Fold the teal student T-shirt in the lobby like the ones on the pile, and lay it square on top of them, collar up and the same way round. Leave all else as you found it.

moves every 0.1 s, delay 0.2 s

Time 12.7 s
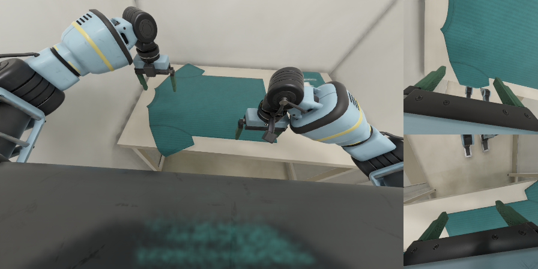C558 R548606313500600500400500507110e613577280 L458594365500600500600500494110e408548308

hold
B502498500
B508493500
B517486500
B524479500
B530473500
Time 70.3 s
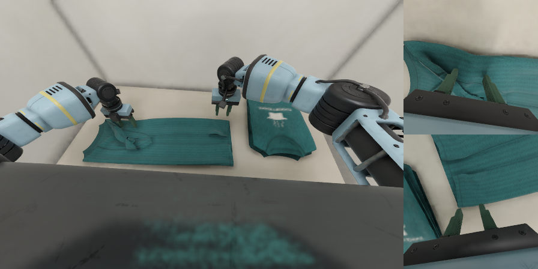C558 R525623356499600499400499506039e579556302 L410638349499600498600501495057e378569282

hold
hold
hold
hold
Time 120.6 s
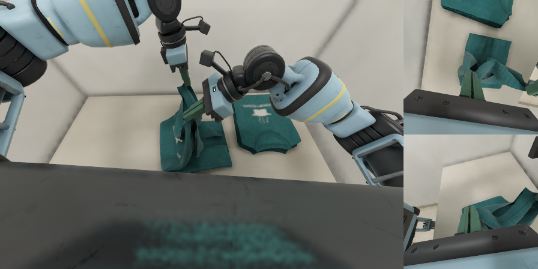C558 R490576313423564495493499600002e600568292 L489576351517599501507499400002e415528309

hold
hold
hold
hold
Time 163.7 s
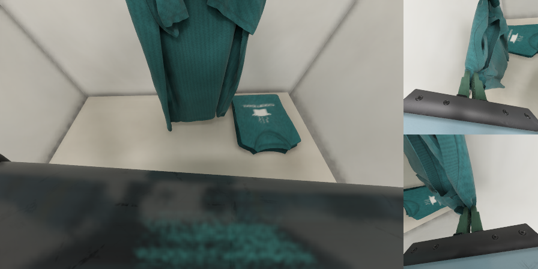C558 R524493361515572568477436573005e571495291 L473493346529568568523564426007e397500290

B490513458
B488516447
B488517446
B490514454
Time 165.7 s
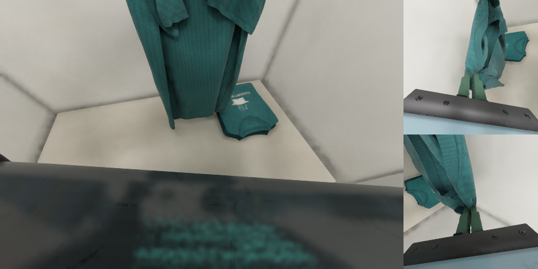C558 R524493361515572568477436573005e571495291 L473494346529568568523564426007e397500290

Le502504504
Le504508508
Le504510509
R503500501 L503499501
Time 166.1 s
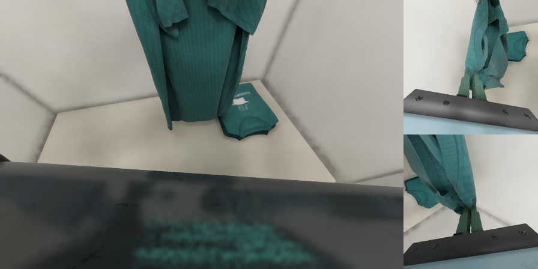C558 R524493361515572568477436573005e571495291 L473493346529568568523564426007e397502291

R508500502 L508497502500500501500
R513499503 L513496503
R516498503500501500500 L516496503
R517497503 L517497504500501500500
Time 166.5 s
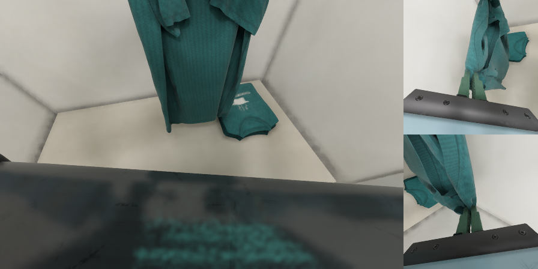C558 R527493362515572568477436573005e573496291 L476492346529568567522564426007e401502294

R518496503 L518497504
R520495503 L520496504
R522495503 L523496503
R524496502 L524496503
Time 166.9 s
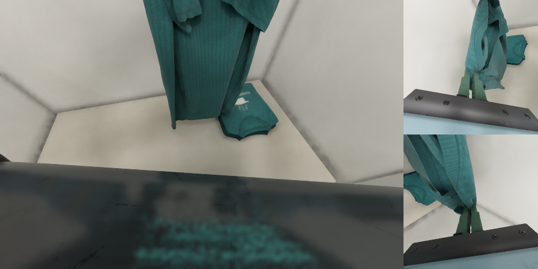C558 R535491363516572567478436574005e578496290 L485491348529568567522564426007e409500296

R525496502500501500500 L524496503500501499500
R526496503 L525497502
R526497503 L526497502
R527498502 L527497502
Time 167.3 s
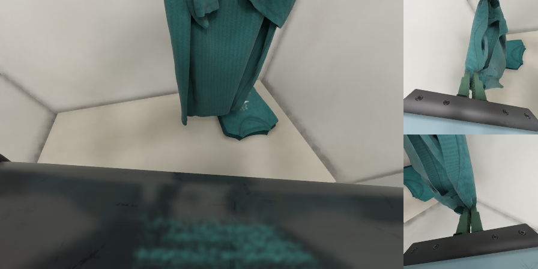C558 R546490364516572567478436574005e585496288 L495490350530568567521563425007e418497298

R528498501499500500500 L527497501
R528499501 L527498500500501499500
R527499501 L527499501
R526500500 L527500501
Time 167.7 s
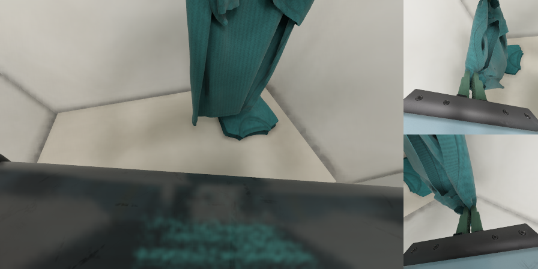C558 R558489365516573567478437574005e592497287 L507489350531568566521563425007e429495299

R526499499 L527500499
R526499498 L526500497
R526500497 L525500496500500499500e520495496
R525501496499501499500 L524500496e520494495
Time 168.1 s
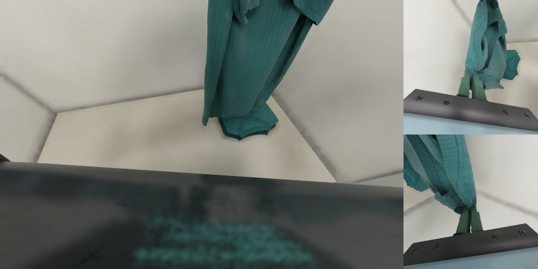C558 R569489365516573567478437574005e599499284 L519489350531568566521563425007e439494299

R523500495 L523499495
R522499495 L522499495500501500500
R521500495 L521500495
R519500495 L519500495
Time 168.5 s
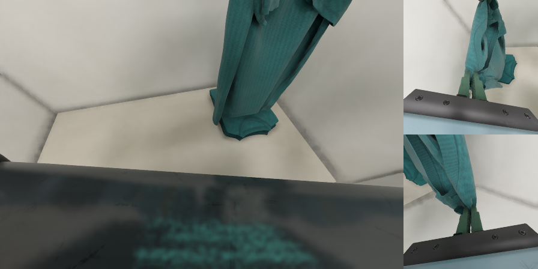C558 R580489363517573566478438575005e605500281 L530489348532568566522562425007e449492296

R517500495499500500500 L517500495500500499500
R516500496 L515500495
R514500496 L513500496
R510500497 L510500497
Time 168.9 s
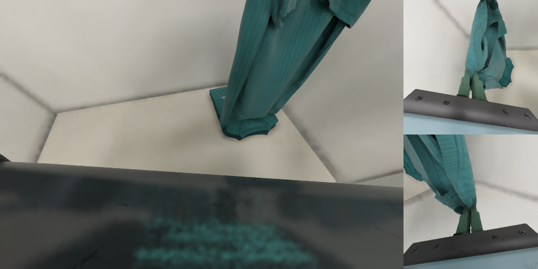C558 R588489361517574565478438576005e610502279 L538489346533568565522562424007e455492295

hold
R500500500
hold
hold
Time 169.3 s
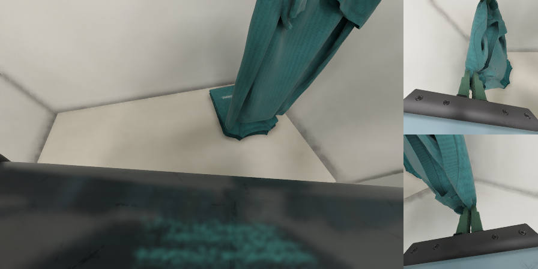C558 R590489360517574565478438576005e611502278 L540489345533568565522562425007e458492294

hold
hold
R501500500
hold
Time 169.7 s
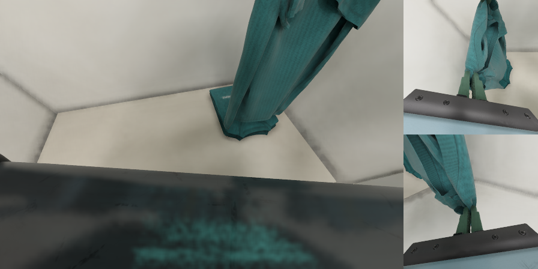C558 R590489360517574565478438576005e611502278 L540489345533568565522562425007e458492294

R501500500
hold
hold
hold
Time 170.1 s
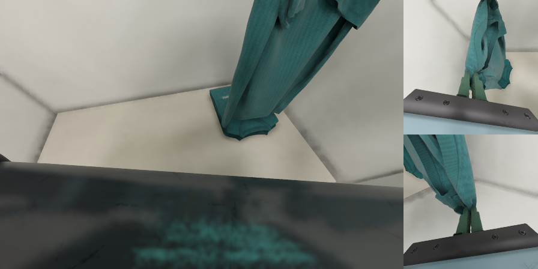C558 R591489360517574565478438576005e611502278 L540489345533568565522562425007e458492294

hold
hold
hold
hold
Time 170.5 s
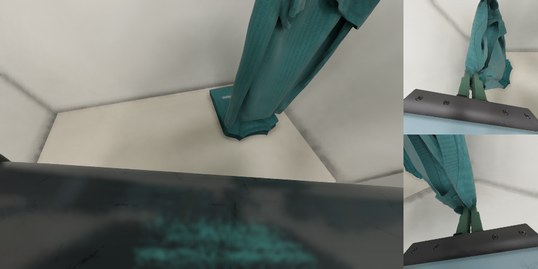C558 R591489360517574565478438576005e611502278 L540489345533568565522562425007e458492294

hold
hold
hold
hold
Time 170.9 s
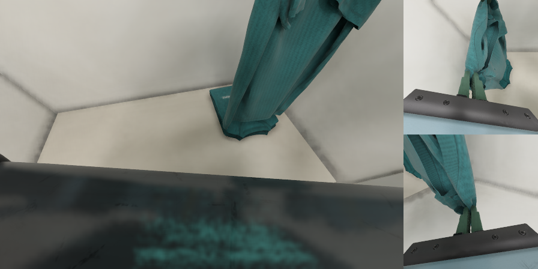C558 R591489360517574565478438576005e611502278 L540489345533568565522562425007e458492294

hold
hold
hold
hold
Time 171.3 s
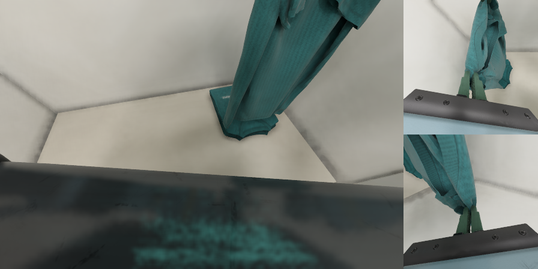C558 R591489360517574565478438576005e611502278 L540489345533568565522562425007e458492294

hold
hold
hold
hold
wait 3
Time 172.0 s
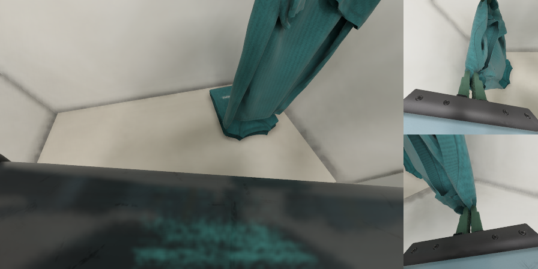C558 R591489360517574565478438576005e611502278 L540489345533568565522562425007e458492294

R503504498 L504504498
R507508496 L507508496
R509510496 L509510496
R508510497 L508510497
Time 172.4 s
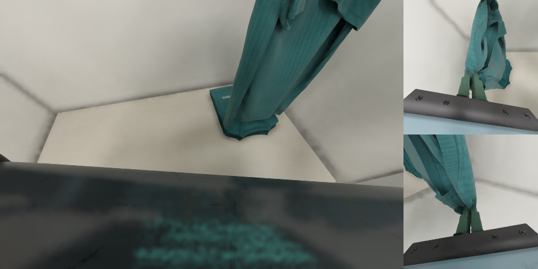C558 R592491359517574565478438576005e614504277 L542491344533568565522562424007e459492294

R505512498 L506511498
R503512500 L504512500
R501512502501500500500 L501513502
R499513505 L498513504e492504505
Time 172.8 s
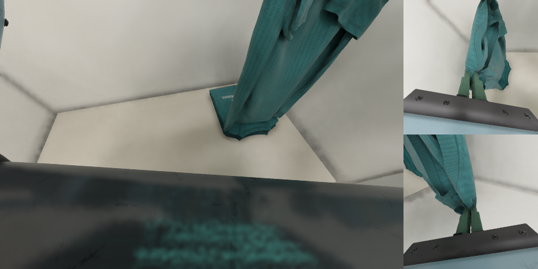C558 R595496359517574565478438576005e617507276 L545496344533568565522562425007e459494296

R496514509502500501500 L495513508502501501500
R493513512503500501500 L493513512503501501500
R492513514503500501500 L492513514503500501500
R492511515503500501500 L491511515503500501500
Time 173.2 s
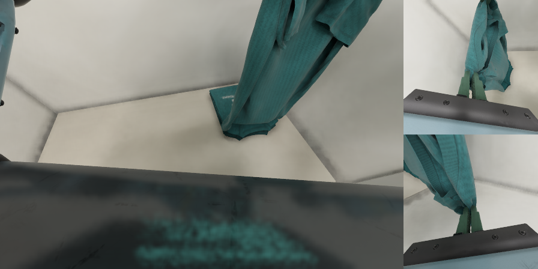C558 R593502363516572567478436574005e619511277 L543502347533567567521564426007e456497299

R492511516503500501500 L491510515503500501500
R492510516504500501500 L491510516503500501500
R492511517504500501500 L492511517503500501500
R493511517504500501500 L493511517504500501500
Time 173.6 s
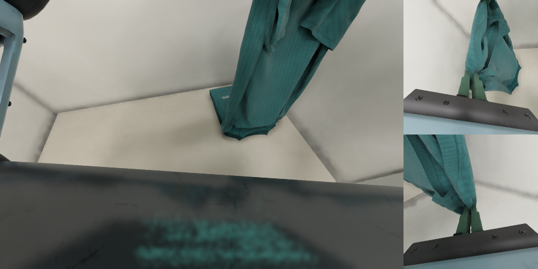C558 R590507369515569571479432571005e618514279 L539507354532564570520568429007e452501302

R494512517504500501500 L493512517504500501500
R494512517504500501500 L494514516504500501500
R494514517504500501500 L494514516504500501500
R495514516505500501500 L494514517504500501500
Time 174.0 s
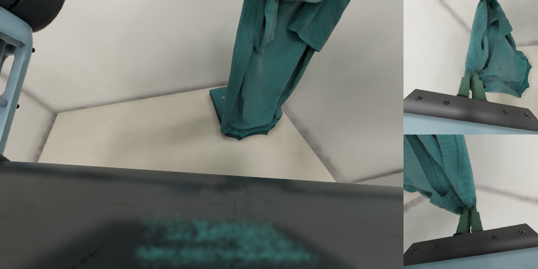C558 R587513377514565574480428567005e616517282 L536512362531560573519572433007e448505304

R495515516505500502500 L494514516505500501500e492507504
R495514516505500502500 L495515516505500501500e492506503
R495514516504500501500 L494514516504500501500
R495512515505500501500 L495513515504500502500
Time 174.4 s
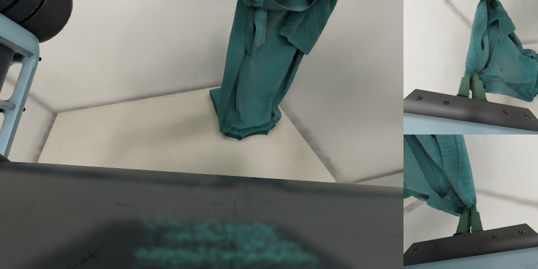C558 R584519384513560579482423562005e615522284 L534519369530556578518576438007e445508306

R495514514505500501500 L495513515504500502500
R496514514504500501500 L496514515504500501500
R496513514504500501500 L496513513504500501500
R496512513504500501500 L496512512504500501500
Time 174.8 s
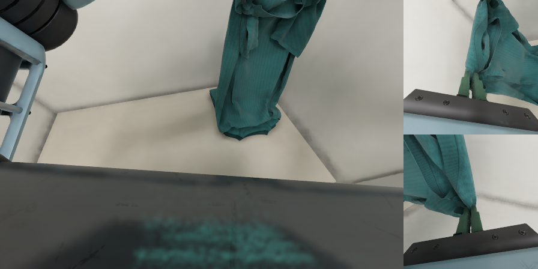C558 R582525391512556582483419557005e614526286 L532525376529552581516580443007e444512308

R496512512503500501500 L496511512504500501500
R497511512503500501500 L496511512503500501500
R497510511504500501500 L497511511503500500500
R497510510504500501500 L497511510503500501500
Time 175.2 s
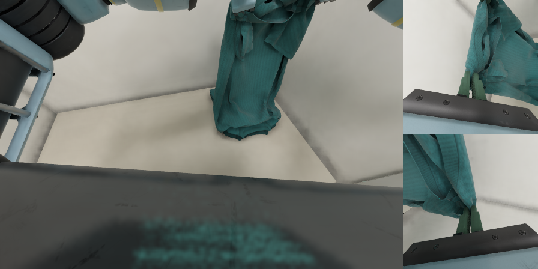C558 R580530396511552585484417553005e612529288 L530530381528548583515583447007e443516309

R497510509503500501500 L497509509503500501500
R498509508502500501500 L497508508
R498508507502500501500 L498508507502500500500
R497506507 L499507506502500501500
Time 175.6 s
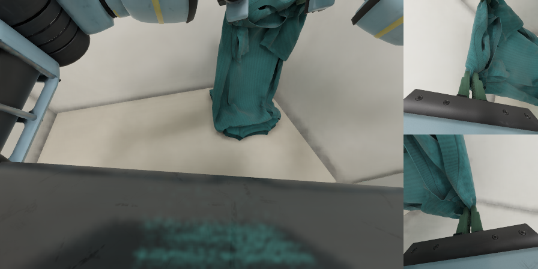C558 R579535400510548587485414549005e611533290 L529534385527545585514585450007e442519310

R498504504501501500500 L499504504502500501500
R500501501
R501500499501500500500 L500500499
hold
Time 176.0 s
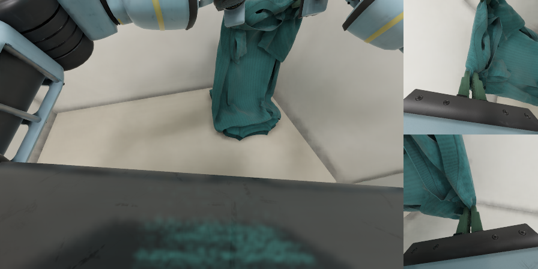C558 R579537402510547588486413548005e610534291 L528536387527543586514587452007e442520311

hold
hold
hold
hold
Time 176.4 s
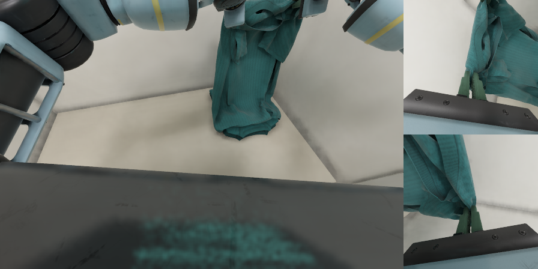C558 R579537402510546588486413548005e611534290 L528536387527543586514587452007e442520311

hold
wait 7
Le500493498
Le500484495
Le501481494
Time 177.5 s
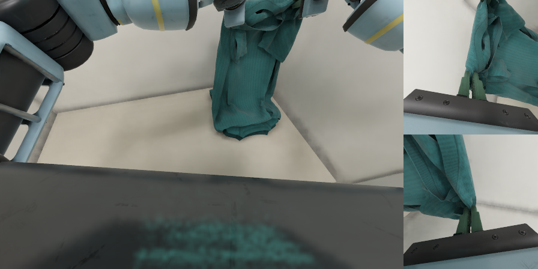C558 R579537402510546588486413548005e611534290 L528536387527543586514587452007e442519310

Le502482494
Le504481493
R500497499499500500500 L500497498499500500500e501484493
R502495495498500500500 L501494494498500499500e501488495
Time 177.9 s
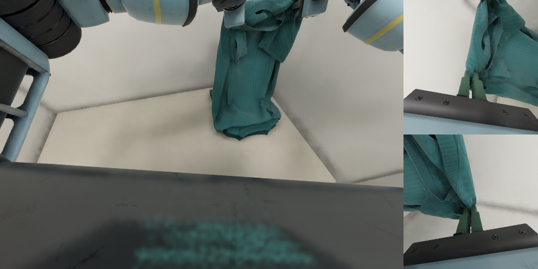C558 R579537402510547588486413548005e610534290 L528536387527543586514587452007e443511307

R503494491497500499500 L502495491497500499500
R504488489497500499500 L503489489497500499500
R503490487496500499500 L503490488496500499500
R503488486496500499500 L504488487495500499500
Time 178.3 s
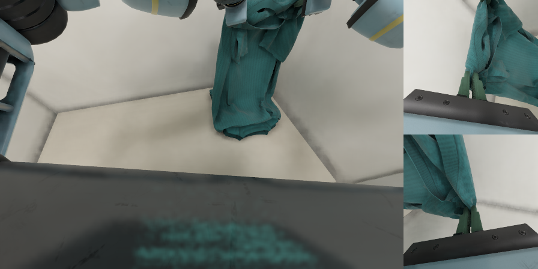C558 R580534400510549586485415550005e612532289 L529534384528546585515585449007e444507306

R504487486495500499500 L505487486495500499500
R505486485495500498500 L506485485495500499500
R505485483495501498500 L506485484495500499500
R505485482495501499500 L507484483495500498500
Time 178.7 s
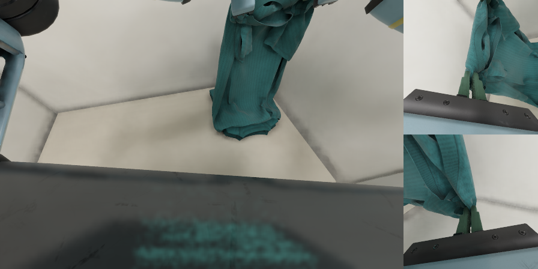C558 R581529394511555583483419556005e613528287 L531529379529551581516581443007e444504304

R505484482495500499500 L507484482495500498500
R505483482495500498500 L507483482495500499500
R504482481495500499500 L507482482496500499500
R504482481495500499500 L508481482496500499500
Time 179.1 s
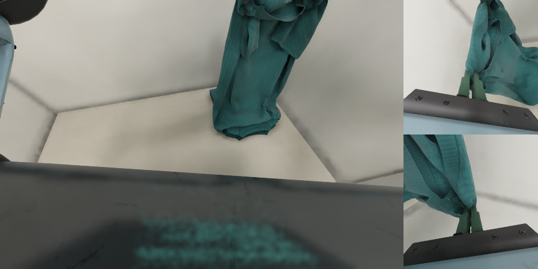C558 R584522386513561578482424562005e615523285 L534522371530557577518576437007e446500302

R504482481495500499500 L509482482495500498500e507488491
R504481481495499499500 L510482482496501498500
R504481481496499500500 L511481483497502498500
R503481482496499501500 L512481484497502497500
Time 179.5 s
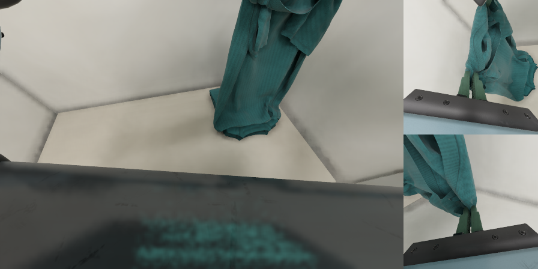C558 R585514377514566574480429567005e616517283 L538514363531561573520571432007e449495299

R502482482496498501500 L514482485497503496500
R502483483496497501500 L515482486498503496500
R503484483496498502500 L515483486498503496500
R503484484496498502500 L515484487498503496500
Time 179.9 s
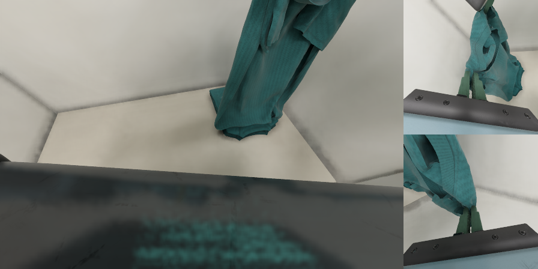C558 R587506369511570570479433571005e616513280 L543506356537563569520567428007e453493296

R503485485497498502500 L515485489499503496500
R502487486497498502500 L516486490499503496500
R502487487497498502500 L516487491499503495500
R502488488498497502500 L516488492500503496500
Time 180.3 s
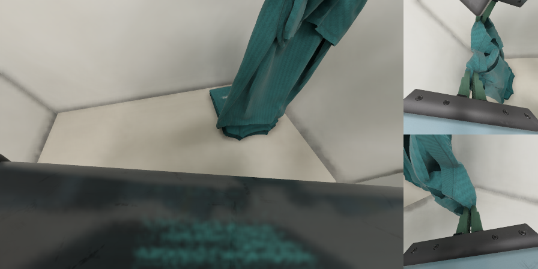C558 R588499362506574567479436574005e616510278 L550499350544562565521564426007e457492294

R501490489498497502500 L515490494500502496500
R502492491498498502500 L514491494500502496500
R501493494498499502500 L511493495500502497500
hold
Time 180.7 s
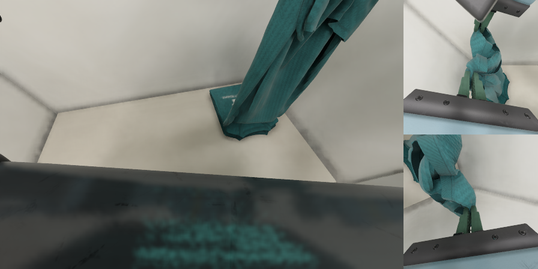C558 R589494357501577564478438575005e617507277 L557494347550560563522562424007e462492293

R499499499
hold
hold
hold
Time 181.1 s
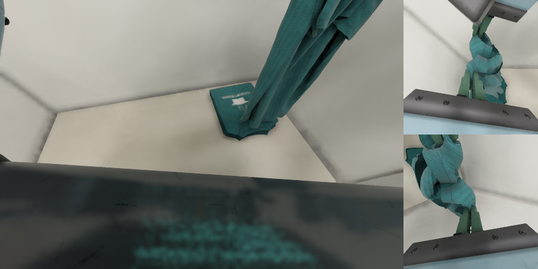C558 R589493356500578563478438576005e616507276 L559493346552559562522561424007e463492292

hold
hold
hold
hold
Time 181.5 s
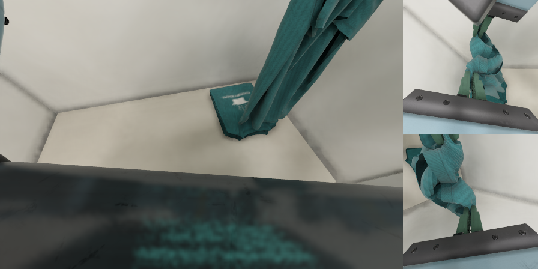C558 R589493356500578563478438576005e616507276 L559493346552559562522561424007e463492292

hold
hold
hold
hold
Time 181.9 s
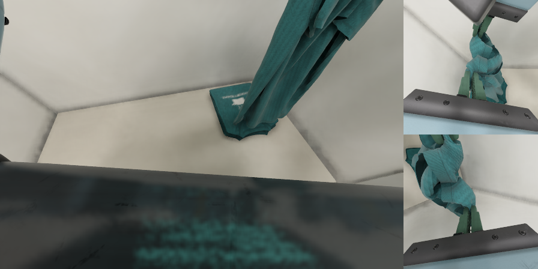C558 R589493356500578563478438576005e616507276 L559493346552559562522561424007e463492292

hold
hold
hold
hold
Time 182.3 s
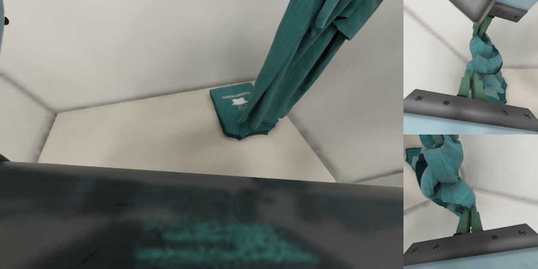C558 R589493356500578563478438576005e616507276 L559493346552559562522561424007e463492292

hold
hold
hold
hold
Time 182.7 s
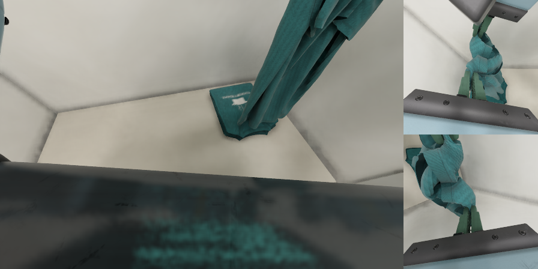C558 R589493356500578563478438576005e616507276 L559493346552559562522561424007e463492292

hold
hold
hold
hold
hold
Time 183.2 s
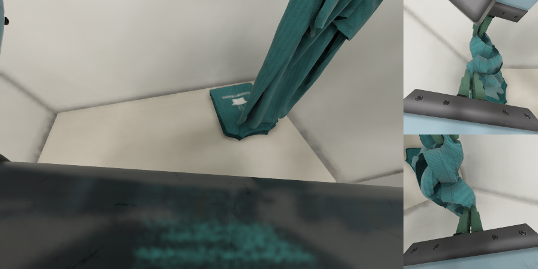C558 R589493356500578563478438576005e616507276 L559493346552559562522561424007e463492292

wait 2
R500504500 L500503500e499497499
R501507500 L500507500
R501509500 L499508501
R500509501 L500509501
